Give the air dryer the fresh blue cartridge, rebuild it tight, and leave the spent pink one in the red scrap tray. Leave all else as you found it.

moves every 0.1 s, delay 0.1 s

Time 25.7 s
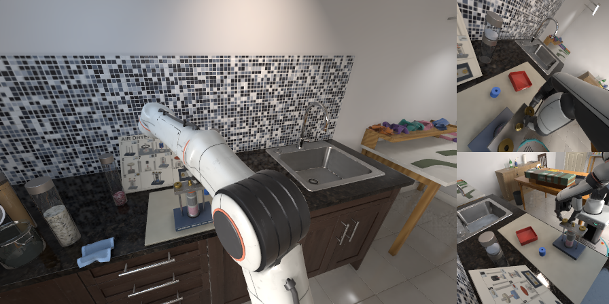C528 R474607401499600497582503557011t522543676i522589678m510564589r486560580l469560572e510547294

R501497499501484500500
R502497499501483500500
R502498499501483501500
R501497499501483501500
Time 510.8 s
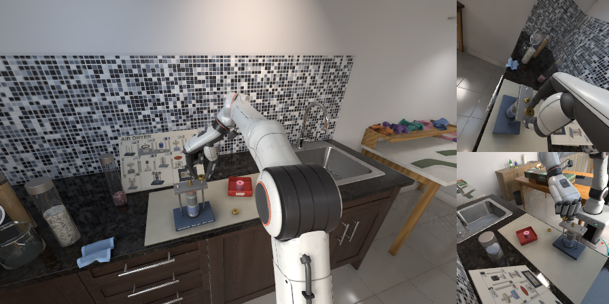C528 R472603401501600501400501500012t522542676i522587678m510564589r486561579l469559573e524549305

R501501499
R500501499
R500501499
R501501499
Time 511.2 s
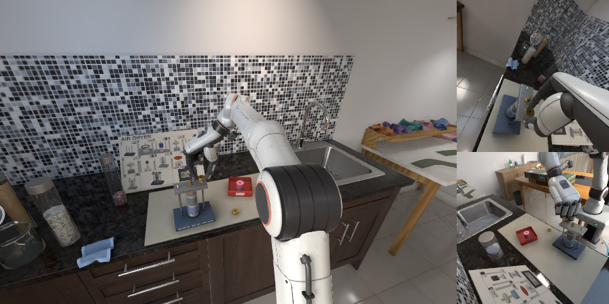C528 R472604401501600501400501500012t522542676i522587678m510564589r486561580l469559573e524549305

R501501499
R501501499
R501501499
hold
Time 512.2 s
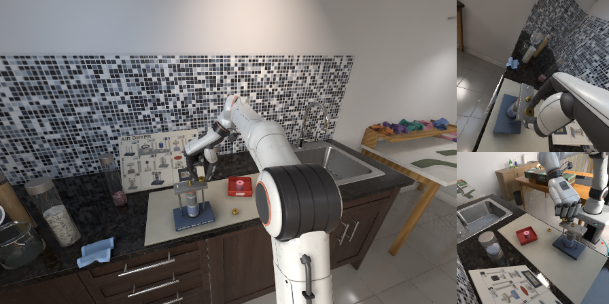C528 R472605401501600501400501500012t522542676i522586678m510564589r486561579l469559573e524549305

hold
R500499499500503500500
R500499499500508500500
R500498499500515500500
R500499499500521500500
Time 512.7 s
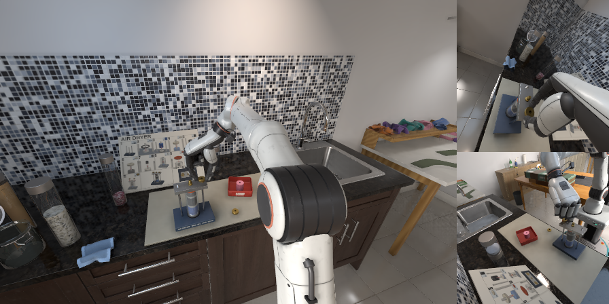C528 R472605401502600500401502512012t522542676i522586678m510564589r486561579l469559573e525547301

R501499499501527500500
R501498499501531500500
R501498498501532500500
R501499498501531500500
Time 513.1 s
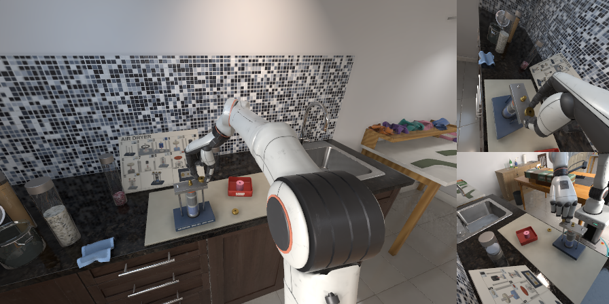C528 R472605401501600498416502554012t521542676i522586678m510564589r486561580l469559573e526542288

R501498499502530500500t504518495
R501498499502529499500
R501499498501528499500
R501499498501527499500
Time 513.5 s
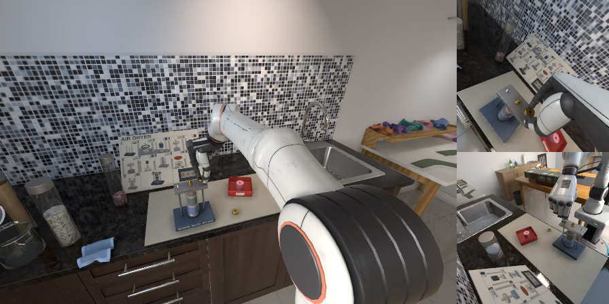C528 R473605402501600498443502582012t522542676i522587678m510564589r486561580l469559573e527541280

R501499498501528499500
R501499498501528499500
R501499498500529499500
R501499498500531499500
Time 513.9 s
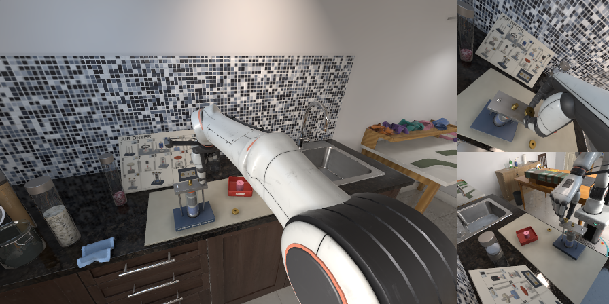C528 R473605402500600498489502599011t522543676i522587678m510564589r486561579l469559573e526540275

R501499498500531498500
R501499498500531498500
R500499499500530499500
R500499499500528499500
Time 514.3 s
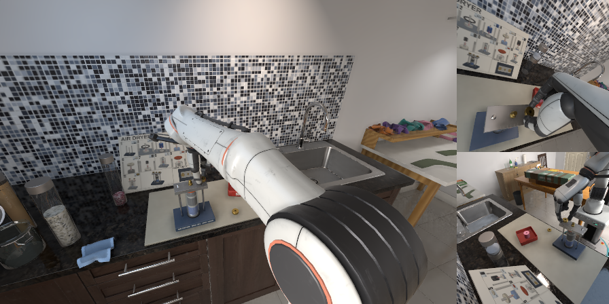C528 R474605402499600499529501596011t523543676i522587678m510564589r486561579l469559573e524541278

R500499499499522499500
R500499499499514499500
R501499499499509499500
hold
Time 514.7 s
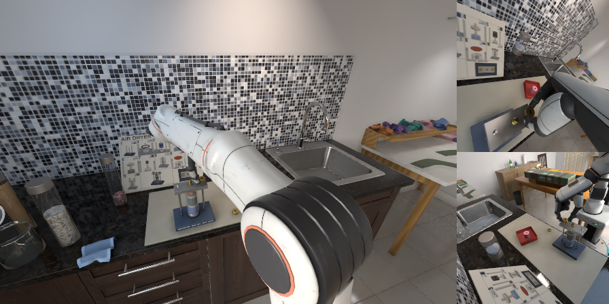C528 R474605402499600499556501583011t522543676i522587678m510564589r486561579l469559573e518542284

hold
Rt503514497i502486496
Rt501506499i501494499
Rt500499500i500501500
hold
Rt500498500i500501500
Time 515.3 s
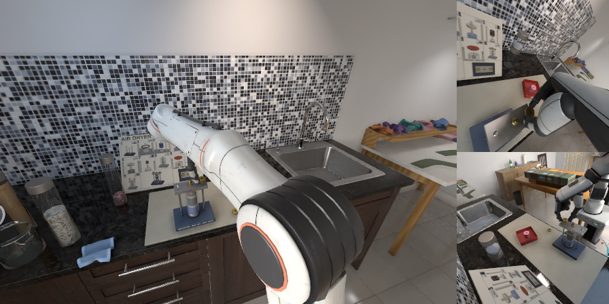C528 R474605402499600499557502582014t522541676i522590679m510564589r486561579l469559573e517543285

Rt500498500i499502500
Rt500496500i499505500m500500501r500500501l500500501
Rt499495500i499508499m500501505r500500504l500500504
Rt500497500i500505499m500498509r500499506l500499505
Rt500499500m499499506r500497510l501498505
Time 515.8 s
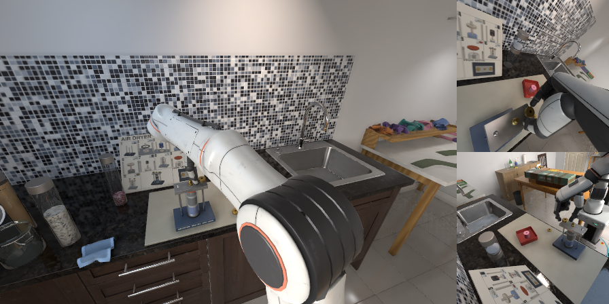C528 R474605402499600498557502582022t522537676i521596678m510564592r486561582l469559575e517543285

Rm499498509l500498504
R501499499500497500500m499499507r500500504l501497505
R501499499500492500500m500499507r500500503l501498504
R501499499500484500500l501499504
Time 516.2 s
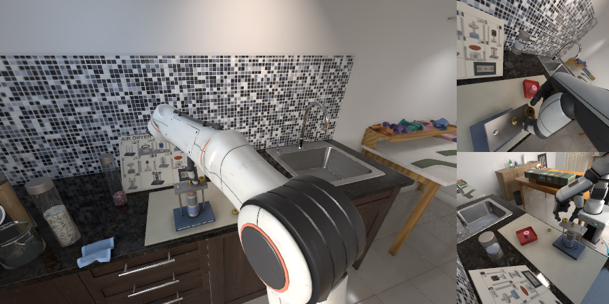C528 R474606402500600498553502585021t522537676i522597678m509561603r486559591l469555582e518542284

R502499499500477500500
R502499499500470501500m500501501r500499502
R501499499501465501500
R501498499501466501500
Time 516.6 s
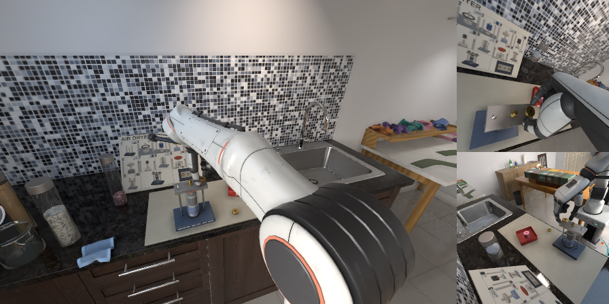C528 R473606402501600497518503598021t522537676i522597678m509562605r486558593l470556584e523541279

R501498499501469501500
R501498500501471502500
R502498500501471502500
R502499499500472502500
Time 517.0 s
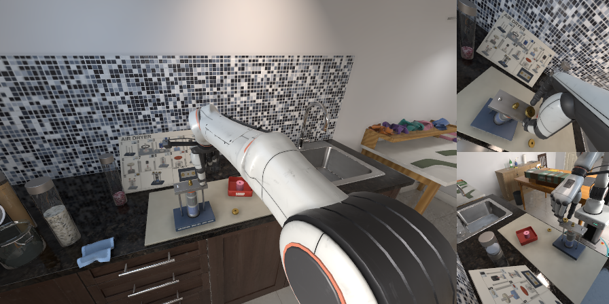C528 R473606401503600499465502594021t522537676i522597678m509562605r486557594l470556584e527540276

R501499499500473502500
R501499500500472501500
R501499500500472501500
R501500499499471502500t499500500
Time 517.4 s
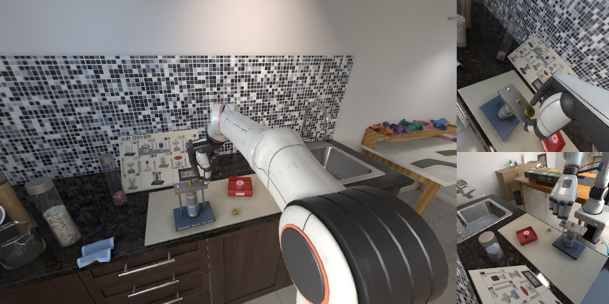C528 R473605401503600500433502574021t522537676i522597678m509562605r486557594l470556584e527541279

R501500499499469501500
R501500500499466501500
R500499499499464501500
R500500499499465501500
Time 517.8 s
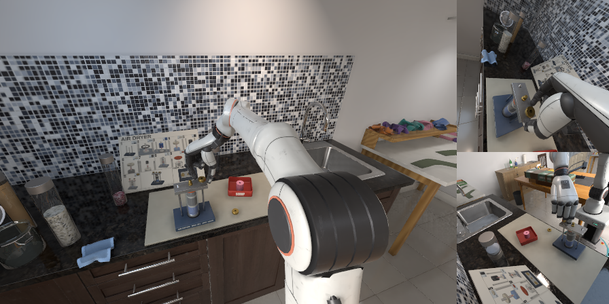C528 R473606401503600501406502533022t521537676i522597678m509562605r486557594l470556584e526543290

R500500499498469501500
R501500500498476500500
R501500499498484500500
R500499498498491500500
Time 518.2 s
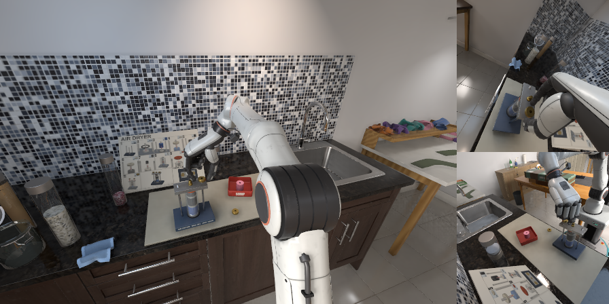C528 R473606400501600502401501489021t521537676i522597678m509562605r486557594l470556584e524550307

hold
hold
hold
R501500499t500504500i499497500
hold
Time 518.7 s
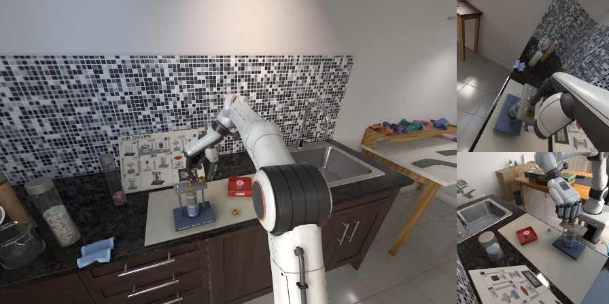C528 R473605400501600501401501487021t521537676i522596678m509562605r486557594l470556584e523551309

Rt500504500
Rt500504500i500496500
Ri500496500
Rt500499500i500496500
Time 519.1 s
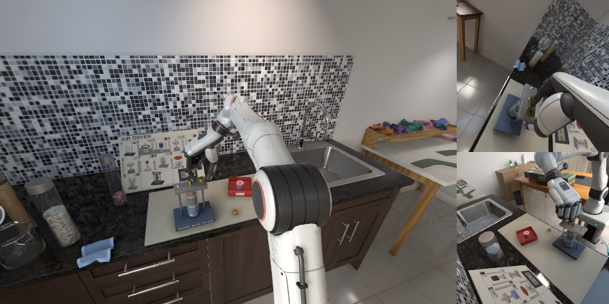C528 R473606400501600501401502487016t521541676i521594678m509562605r486557594l470556584e523551309

Ri500496500
Ri500496500
R501499499500502500500i500499500
R501499499500506500500t501507499i501495499m500500499r500500499
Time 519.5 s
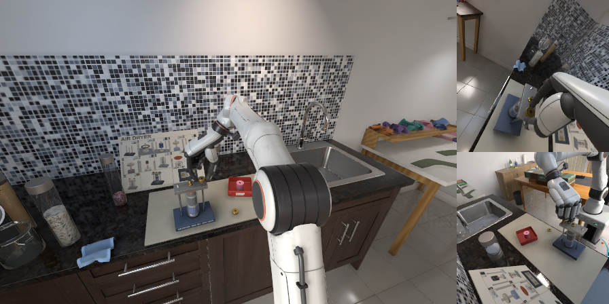C528 R473606400501600501401502487015t521540676i522590678m509562605r486557594l470556584e523551309

R501499499500513500500t501514497i502488496m500499495r500500496l501501496
R501499499501522500500t502518496i503484495
R502499499501529500500m500500495r500500496
R502498499501535500500i502484495m500500495r500500496l501501497
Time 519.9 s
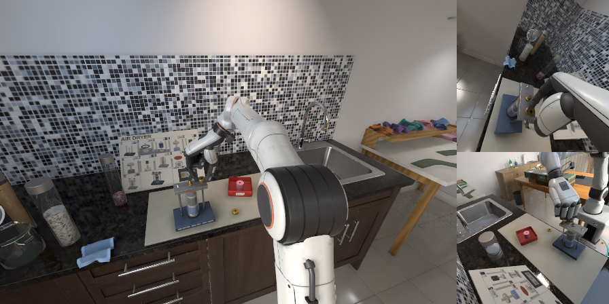C528 R473606400502600499402502518010t520543676i523588678m509561600r486557590l470556580e525546299

R502499499501537500500t504516496r500500496l501501497
R502499499502535500500m500500496r500501496l500501497
R502498499502533500500m500500496r500501496l500501497
R502498499502531500500
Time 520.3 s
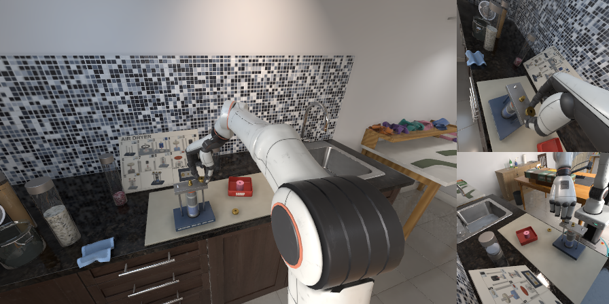C528 R473606401502600498421503561010t520544676i522588678m509562596r486558586l470558577e526542287

R502499499502529499500i502484495m500500496r499501496l500501497
R502499498502528499500
R501499498501528499500m500501497r499501497l500501497
R502499499501528499500
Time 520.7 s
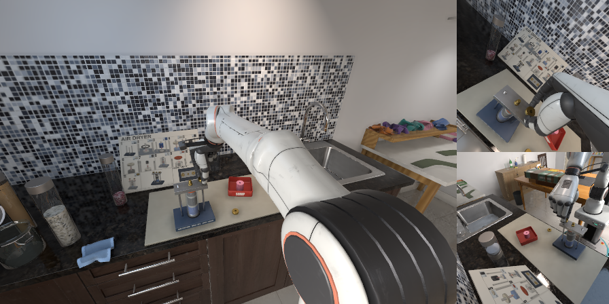C528 R473606401500600498455502589010t521544676i522589678m509562591r486559582l469559574e527540277

R502499499501528499500m500502498r500502498
R501499499501529499500
R501499499500530499500
R501499498500534498500
